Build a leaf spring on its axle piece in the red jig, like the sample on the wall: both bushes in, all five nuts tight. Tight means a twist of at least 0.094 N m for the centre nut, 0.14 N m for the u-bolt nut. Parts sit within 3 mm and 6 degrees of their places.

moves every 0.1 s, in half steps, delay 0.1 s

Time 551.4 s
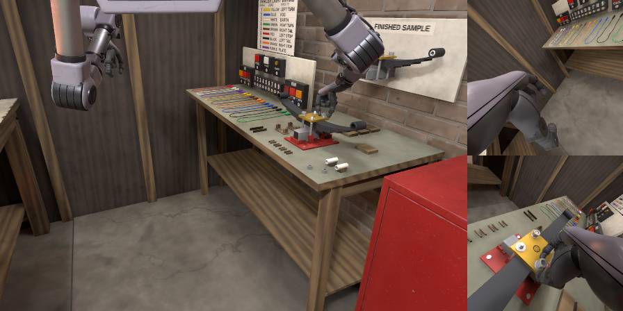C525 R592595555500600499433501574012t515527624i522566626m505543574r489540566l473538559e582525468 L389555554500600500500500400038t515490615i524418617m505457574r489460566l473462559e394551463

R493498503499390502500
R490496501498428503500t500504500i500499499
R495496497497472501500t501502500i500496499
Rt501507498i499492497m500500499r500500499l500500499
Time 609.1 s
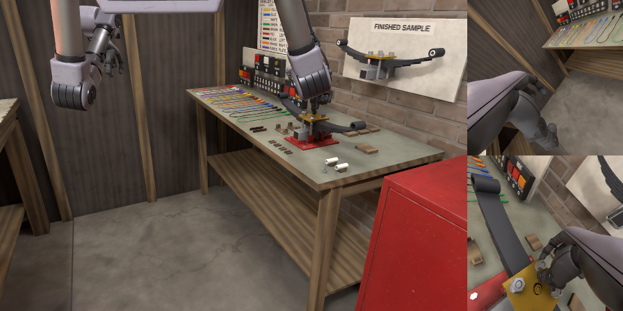C525 R586595568500600499543501590010t513529624i522564625m505544566r488541559l473539554e559543466 L389555554500600500500500400038t515490615i524418617m505457574r489460566l473462559e394551463

R501500503501390503500m500500506r500499506l500499505
R502498504501390503500m500501504r500499505
R502496504501394503500t501501500i500499500m500501503r500499504l500499503
R501496506501392503500t501505500i500496500
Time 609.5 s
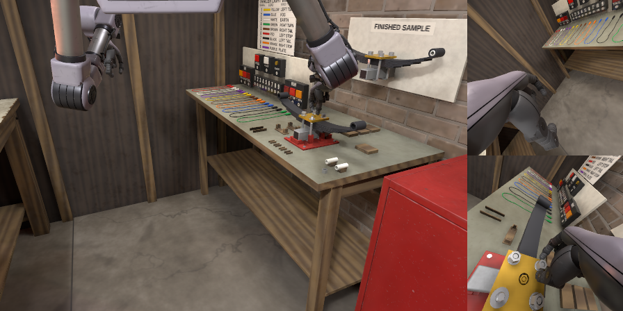C525 R586595568501600498468502595012t515528625i522565626m505544573r489540565l473538559e572534470 L389555554500600500500500400038t515490615i524418617m505457574r489460566l473462559e394551463

R501496506500388504500t500506500i499495500r500500501
R497494505500410504500t500505500i500495500
R493496503500450504500t500503499i500496499
R497500498499482502500t501507498i499492497m500500498r500500498l500500498
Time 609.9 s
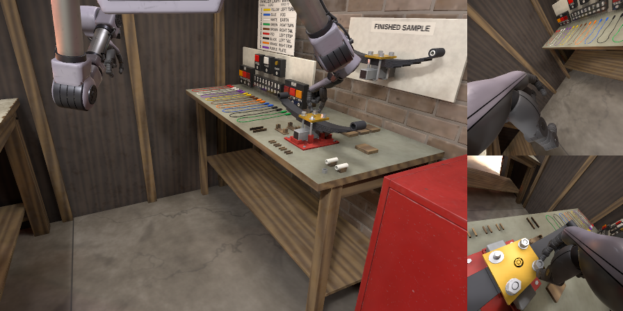C525 R586594569500600499420501561006t514531625i522560626m505544574r489540566l473537560e572528488 L389555555500600500500500400038t515490615i524418617m505457574r489460566l473462559e394551463

Rt501510496i499491496m500500497r500500497
R501498498500502500500t502506498i500495498m500500497l500500497
Ri500495499m500500497r500500497
Rt502507499i499494499m500500497r500500497l500500498
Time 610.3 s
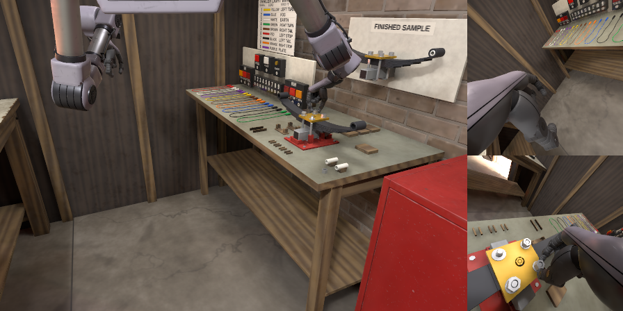C525 R586595569500600499420501560005t514533624i522560625m505544571r489540563l473537557e572528488 L389555554500600500500500400038t515490615i524418617m505457574r489460566l473462559e394551463

Rt502508498i499491497m500500497l500500498
R500500500t502510498i499490497m500500497r500500497l500500498
Rt502511497i499489496m500500497l500500498
Rt503512497i499488496m500500497r500501497l500501498
R501500498500524500500t502505499i499495498m500500497l500501498
